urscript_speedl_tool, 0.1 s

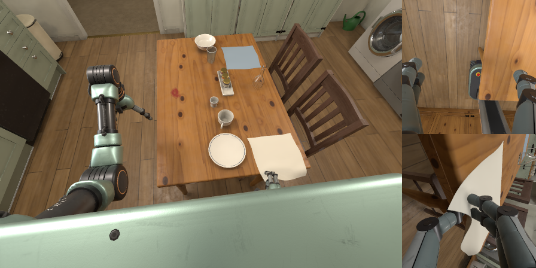R 317 788 199, 15 56 82, 7 -83 55, 0, tips 0 -8 147, 12 6 149, -12 7 148. L -296 606 395, 0 100 0, 99 0 12, 126, tips 0 75 145, 12 -74 147, -12 -74 147. Camera 1555, 0 88 47, 100 0 0

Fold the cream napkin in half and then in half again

speedl(in_tool([-0.002, 0.015, 0.001, 0.26, -0.07, -0.10]), a=5) # right
rq_move(255) # right
set_thumb([0.000, 0.030, -0.012]) # right
set_index([0.000, -0.020, -0.008]) # right
set_middle([0.000, -0.017, -0.006]) # right
speedl(in_tool([0.000, 0.000, 0.000, 0.00, 0.00, 0.00]), a=5) # left
rq_move(0) # left
set_thumb([0.000, 0.000, 0.000]) # left
set_index([0.000, 0.000, 0.000]) # left
set_middle([0.000, 0.000, 0.000]) # left
